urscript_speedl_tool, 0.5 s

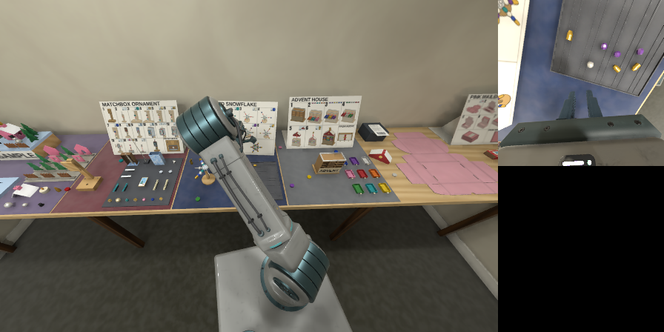R -62 633 567, -1 100 0, 41 0 -91, 20. Base. Camera 712, 0 75 66, 100 0 0

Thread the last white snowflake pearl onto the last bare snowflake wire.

speedl(in_tool([0.097, 0.048, 0.060, -0.01, 0.01, 0.75]), a=5)
rq_move(208)
set_base([0.000, 0.000, 0.000])
